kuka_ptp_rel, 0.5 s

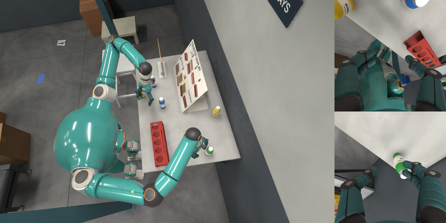R joints 118 40 -75 74 85 -90 4, 623 -57 959, 23 -6 -97, 56 82 8, 54, tips 0 -36 146, 12 35 147, -12 35 147. L joints 126 111 -87 136 -49 82 11, 289 251 995, -18 -31 -93, 78 -62 6, 66, tips 0 42 146, 12 -40 147, -12 -40 147. Torso joints 405. Base. Camera 516 -282 1928, -8 43 -90, 100 1 -8

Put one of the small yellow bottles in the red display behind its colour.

R: PTP_REL {A1 3.59, A2 -5.78, A3 -5.08, A4 -4.68, A5 -9.83, A6 2.90, A7 -10.16}
R: GRIP(67.8)
R: SET_thumb({thumb_x 0.0, thumb_y -4.9, thumb_z 0.0})
R: SET_index({index_x 0.0, index_y 4.6, index_z 0.0})
R: SET_middle({middle_x 0.0, middle_y 4.9, middle_z 0.0})
L: PTP_REL {A1 -7.64, A2 7.40, A3 -3.80, A4 -12.84, A5 1.59, A6 19.12, A7 -36.73}
L: GRIP(68.3)
